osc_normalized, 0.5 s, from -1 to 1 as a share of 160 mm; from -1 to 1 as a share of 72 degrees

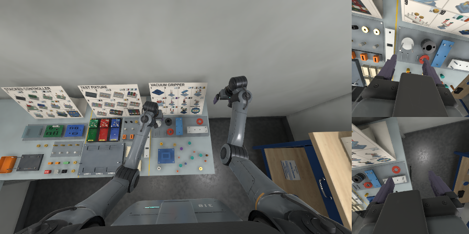R 552 -327 258, 0 0 -100, 0 -100 0, 94. L 469 129 168, 0 0 -100, 1 -100 0, 71. Base. Camera 212 -1 980, 31 -1 -95, -3 -100 0

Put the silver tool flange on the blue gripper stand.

[0.000, 0.000, 0.000, 0.000, 0.000, 0.000, -1.00, 0.020, 0.075, -0.227, 0.000, 0.000, 0.000, -0.34, 0.000, 0.000, 0.000]
